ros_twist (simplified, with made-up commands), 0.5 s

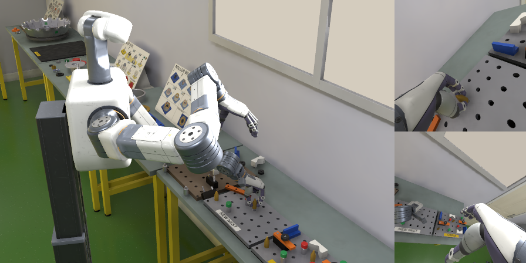R 461 -150 454, 0 0 -100, 100 0 0, 96, tips 15 -12 123, 21 106 124, 4 106 125, -13 107 122, -28 104 102. L 598 36 36, 3 -1 -100, -99 -11 -3, 11, tips 15 -33 124, 24 -58 125, 6 -59 125, -10 -42 59, -22 -41 53. Base. Camera 133 -1459 1126, 14 88 -44, 99 -16 -1

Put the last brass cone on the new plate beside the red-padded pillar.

right_twist: {linear: {x: 0.000, y: 0.000, z: 0.000}, angular: {x: 0.00, y: 0.00, z: 0.00}}
right_gripper: {position: 0.096}
right_thumb: {thumb_x: 0.000, thumb_y: 0.000, thumb_z: 0.000}
right_index: {index_x: 0.000, index_y: 0.000, index_z: 0.000}
right_middle: {middle_x: 0.000, middle_y: 0.000, middle_z: 0.000}
right_ring: {ring_x: 0.000, ring_y: 0.000, ring_z: 0.000}
right_little: {little_x: 0.000, little_y: 0.000, little_z: 0.000}
left_twist: {linear: {x: 0.001, y: -0.001, z: -0.020}, angular: {x: 0.00, y: 0.00, z: 0.00}}
left_gripper: {position: 0.000}
left_thumb: {thumb_x: 0.002, thumb_y: -0.005, thumb_z: -0.001}
left_index: {index_x: 0.001, index_y: 0.002, index_z: 0.000}
left_middle: {middle_x: 0.000, middle_y: 0.002, middle_z: -0.001}
left_ring: {ring_x: 0.002, ring_y: -0.002, ring_z: -0.003}
left_little: {little_x: 0.000, little_y: 0.000, little_z: -0.002}
cmd_vel: {linear: {x: 0.000, y: 0.000}, angular: {z: 0.000}}
